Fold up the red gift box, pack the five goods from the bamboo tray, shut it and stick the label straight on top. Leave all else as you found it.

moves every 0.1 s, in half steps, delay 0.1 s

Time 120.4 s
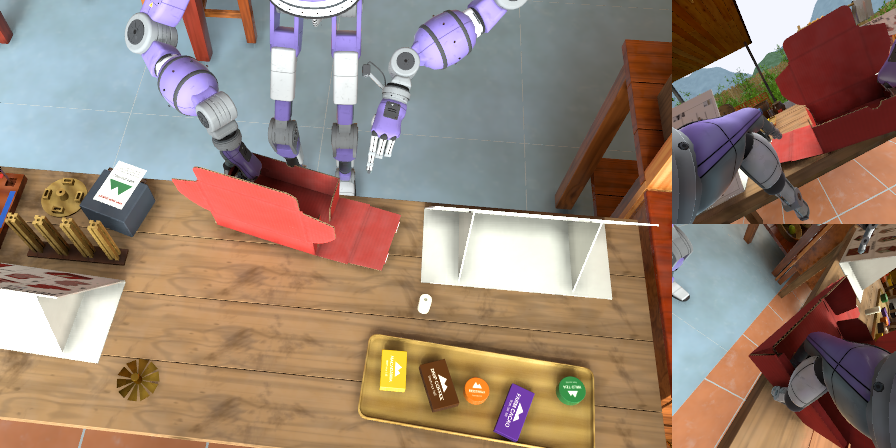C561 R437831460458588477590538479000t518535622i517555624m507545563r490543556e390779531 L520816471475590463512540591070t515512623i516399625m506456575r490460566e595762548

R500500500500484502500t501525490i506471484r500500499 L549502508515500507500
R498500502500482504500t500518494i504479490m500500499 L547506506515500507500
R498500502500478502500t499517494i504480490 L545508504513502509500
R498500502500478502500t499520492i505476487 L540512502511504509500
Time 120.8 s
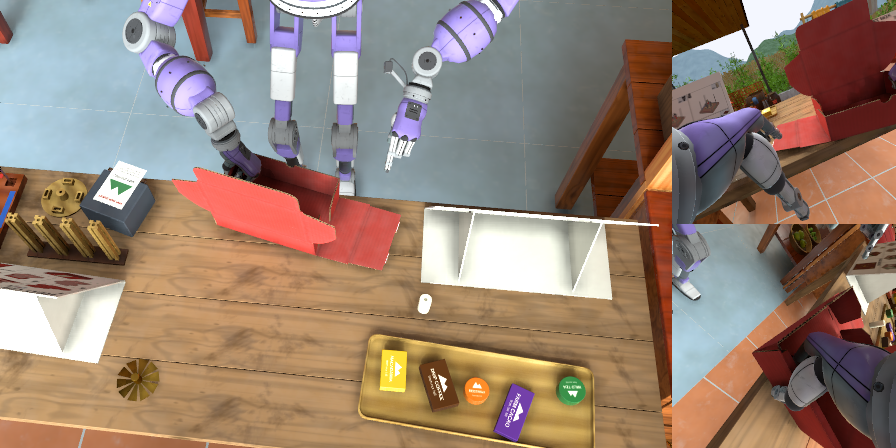C561 R437831460461588472592538491000t519535623i516554624m507545562r490543556e389778530 L531817472469591473511531594070t515512623i516399625m506456575r490460566e601750549

R498500502500480502500t499524490i506473485m500500501 L540514500511502511500
R498500502500482502500t499527488i506470482 L538518499511502511500
R498500500500480500500t499529487i507469481 L536522495511504511500
R500500500500482500500t498530486i507468480 L534524495511504511500
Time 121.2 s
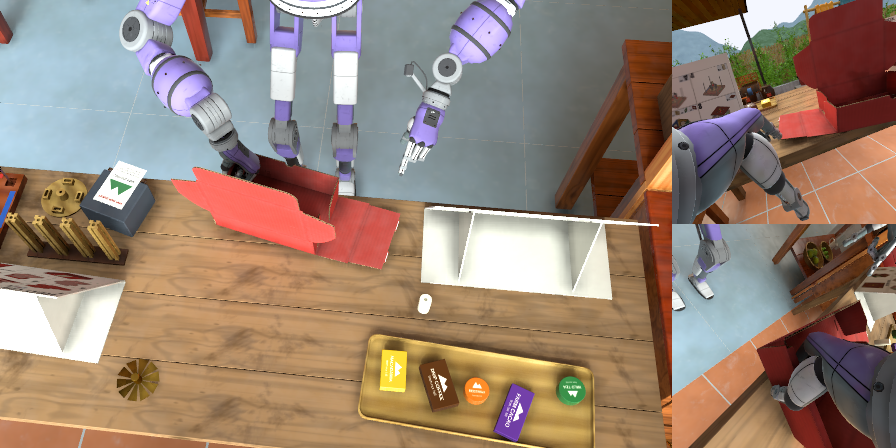C561 R437831460465587466592539505000t520535623i517554624m507545563r490543555e388777530 L539820473461590482511524596070t515512623i516399625m506456575r490460566e603743550

R500500500500490500500 L534522495511502511500
R500500502 L532520495511502509500
L520512496507502505500
hold
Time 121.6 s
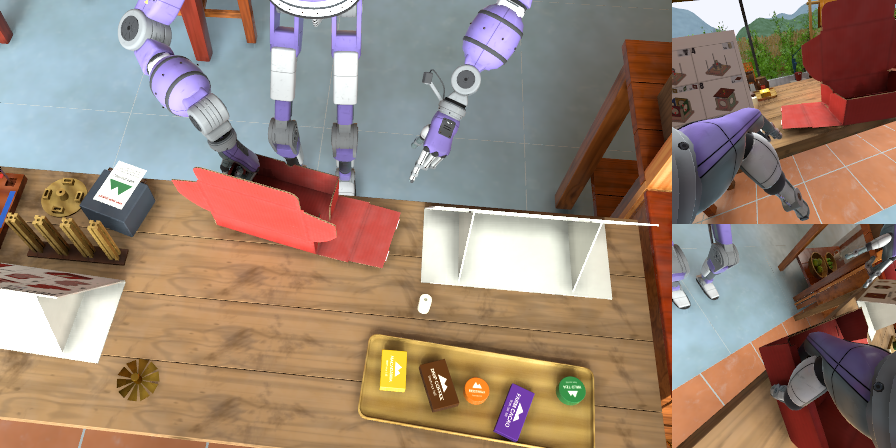C561 R437831460468587464592538510000t521535623i517554624m507545563r490543555e387776530 L545825472454588490511517598070t515512623i516399625m506456575r490460566e603743550

Rt496530486i507468480
hold
R500500500500498502500
hold
R492500501t495530486i507467480 L492500501
